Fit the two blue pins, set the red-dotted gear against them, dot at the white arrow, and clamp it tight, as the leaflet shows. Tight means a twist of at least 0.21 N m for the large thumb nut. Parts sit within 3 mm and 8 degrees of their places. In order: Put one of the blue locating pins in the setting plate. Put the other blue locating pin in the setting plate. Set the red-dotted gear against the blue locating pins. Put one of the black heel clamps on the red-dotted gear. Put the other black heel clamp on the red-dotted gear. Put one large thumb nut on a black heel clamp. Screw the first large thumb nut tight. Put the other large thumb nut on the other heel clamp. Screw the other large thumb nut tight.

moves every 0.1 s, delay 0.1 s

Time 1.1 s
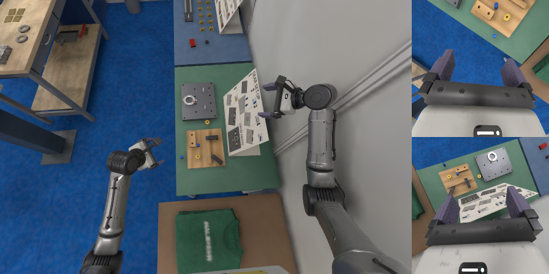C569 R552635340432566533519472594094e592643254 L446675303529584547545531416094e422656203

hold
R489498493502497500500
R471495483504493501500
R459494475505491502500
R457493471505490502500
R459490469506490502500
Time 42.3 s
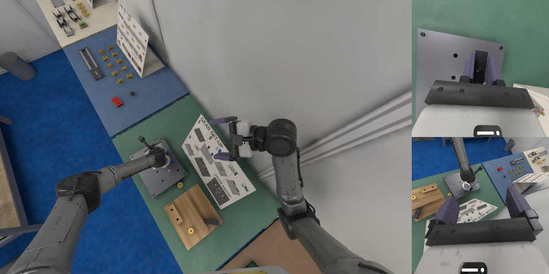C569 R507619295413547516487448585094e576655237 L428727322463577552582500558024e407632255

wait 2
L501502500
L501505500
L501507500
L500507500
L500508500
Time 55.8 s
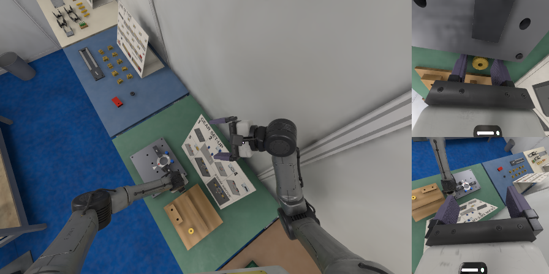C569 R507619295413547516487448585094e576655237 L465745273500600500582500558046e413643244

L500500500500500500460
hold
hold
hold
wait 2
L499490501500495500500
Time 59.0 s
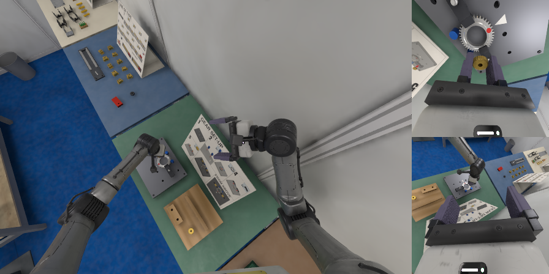C569 R507619295413547516487448585094e576655237 L436722312500600499400500495029e409642242

L487505518501470500500
L488507517501472500500
L492509512500481500500
L494511507500490501500
L498508503
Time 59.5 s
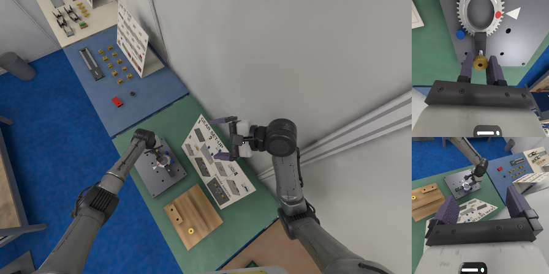C569 R507619295413547516487448585094e576655237 L430726319500600500410500456029e416642248

L499504501500499500500
hold
hold
hold
hold
L500503500
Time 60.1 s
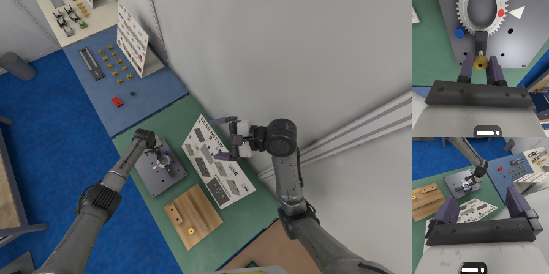C569 R507619295413547516487448585094e576655237 L430727319500600500411500455029e417642249

L500505499
L500506499
L499507500
L500507501
L501507500500503500500
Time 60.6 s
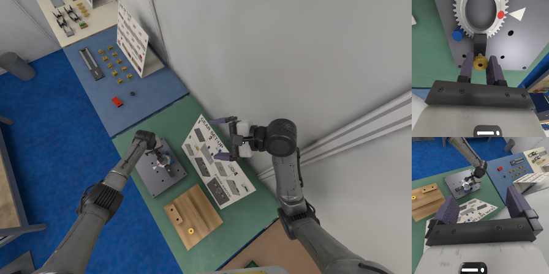C569 R507619295413547516487448585094e576655237 L430730319500600500411500455029e420642250

L500505500500522500500
L500502501501543500500
L500501500501554500500e492495505
L500501500500556500500
L501501500500556500500
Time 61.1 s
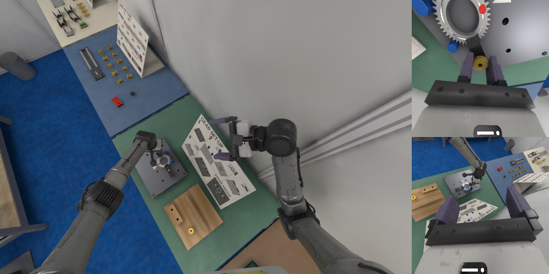C569 R507619295413547516487448585094e576655237 L430731319500600500401500515029e418640252

L501501501500556500500
L501501501500557500500
L501501500500556500500
L501501500500556500500
L501501500500556499500
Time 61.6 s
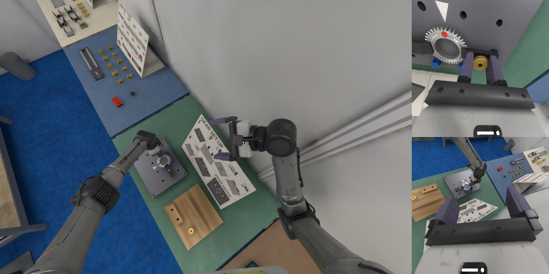C569 R507619295413547516487448585094e576655237 L430731319500600500461500592029e416637254

L501501500500556499500
L501501500500556500500
L501501500500556500500e497494506
L501501500500556500500
L501501500500556500500
